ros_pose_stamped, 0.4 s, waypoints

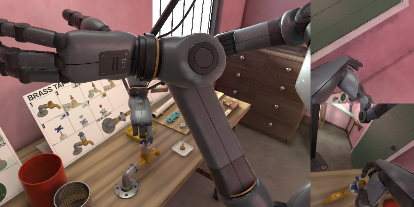R 550 -77 170, 0 0 -100, -27 96 0, 18, tips 17 22 107, 26 68 109, 6 45 67, -13 41 60. L 621 243 625, 93 -33 17, -33 -94 -2, 96, tips 17 13 122, 29 -106 123, 6 -107 125, -18 -107 121. Base. Camera 408 544 721, 14 -82 -55, -98 -17 0
right_pose: {position: {x: 0.5499, y: -0.0774, z: 0.1700}, orientation: {x: -0.135, y: 0.991, z: -0.002, w: 0.002}}
right_gripper: {position: 0.0175}
right_thumb: {thumb_x: 0.0169, thumb_y: 0.0220, thumb_z: 0.1069}
right_index: {index_x: 0.0258, index_y: 0.0675, index_z: 0.1091}
right_middle: {middle_x: 0.0056, middle_y: 0.0445, middle_z: 0.0675}
right_ring: {ring_x: -0.0133, ring_y: 0.0410, ring_z: 0.0599}
left_pose: {position: {x: 0.6215, y: 0.2428, z: 0.6252}, orientation: {x: 0.633, y: -0.116, z: 0.756, w: 0.123}}
left_gripper: {position: 0.0960}
left_thumb: {thumb_x: 0.0168, thumb_y: 0.0126, thumb_z: 0.1220}
left_index: {index_x: 0.0291, index_y: -0.1060, index_z: 0.1235}
left_middle: {middle_x: 0.0056, middle_y: -0.1069, middle_z: 0.1246}
left_ring: {ring_x: -0.0180, ring_y: -0.1070, ring_z: 0.1210}
base: {forward: 0.0000, left: 0.0000, turn_left: 0.000}

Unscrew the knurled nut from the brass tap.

right_pose: {position: {x: 0.5505, y: -0.0774, z: 0.1709}, orientation: {x: 0.291, y: 0.957, z: 0.002, w: 0.000}}
right_gripper: {position: 0.0144}
right_thumb: {thumb_x: 0.0172, thumb_y: 0.0249, thumb_z: 0.1077}
right_index: {index_x: 0.0262, index_y: 0.0684, index_z: 0.1091}
right_middle: {middle_x: 0.0056, middle_y: 0.0441, middle_z: 0.0742}
right_ring: {ring_x: -0.0132, ring_y: 0.0406, ring_z: 0.0662}
left_pose: {position: {x: 0.6215, y: 0.2445, z: 0.6247}, orientation: {x: 0.633, y: -0.115, z: 0.756, w: 0.123}}
